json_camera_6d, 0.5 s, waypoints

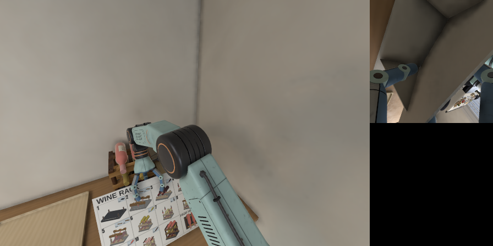R -156 297 587, 22 97 -2, 39 -11 -92, 79, tips 0 -34 146, 48 26 147, -48 26 147. Base. Camera 743, 0 -90 -44
{"arm": {"position": [-0.156, 0.297, 0.587], "rotation": [0.896, -0.196, 0.400, 0.386, -0.106, -0.916], "gripper": 0.079, "thumb": [0.000, -0.034, 0.146], "index": [0.048, 0.026, 0.147], "middle": [-0.048, 0.026, 0.147]}, "base": [0.000, 0.000, 0.000]}

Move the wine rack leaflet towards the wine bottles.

{"arm": {"position": [-0.168, 0.230, 0.583], "rotation": [0.901, -0.190, 0.391, 0.420, 0.148, -0.895], "gripper": 0.070, "thumb": [0.000, -0.042, 0.146], "index": [0.038, 0.022, 0.147], "middle": [-0.038, 0.022, 0.147]}, "base": [0.000, 0.000, 0.000]}
